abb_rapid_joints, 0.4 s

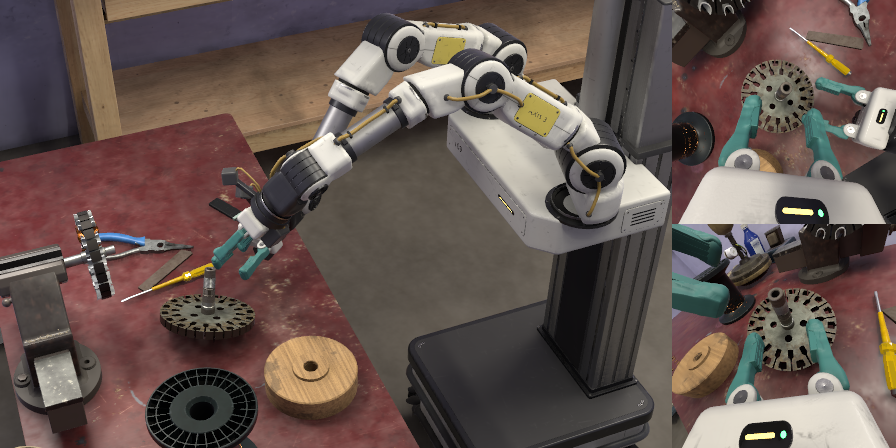R joints -12 58 8 81 -24 -39 -162, 676 70 89, 82 53 -19, 52 -84 -14, 48. L joints -16 44 -23 71 -132 -37 -84, 684 114 167, 58 -25 -77, -72 -59 -36, 48. Torso joints 538. Camera 1015 1470 1347, -27 -72 -63, -93 36 -1
T_ROB_R: MoveAbsJ [-12.3,58.1,7.6,81.4,-24.5,-38.7,-161.9], vmax, fine, tool0;
T_ROB_R: g_MoveTo 48.1;
T_ROB_L: MoveAbsJ [-16.0,43.6,-22.7,70.8,-132.1,-37.3,-84.0], vmax, fine, tool0;
T_ROB_L: g_MoveTo 48.0;
Set_torso [538.1];

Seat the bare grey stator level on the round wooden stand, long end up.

T_ROB_R: MoveAbsJ [-12.1,57.1,7.8,81.9,-24.7,-38.2,-161.8], vmax, fine, tool0;
T_ROB_L: MoveAbsJ [-16.3,43.1,-23.1,70.7,-132.6,-37.9,-83.3], vmax, fine, tool0;
Set_torso [519.2];
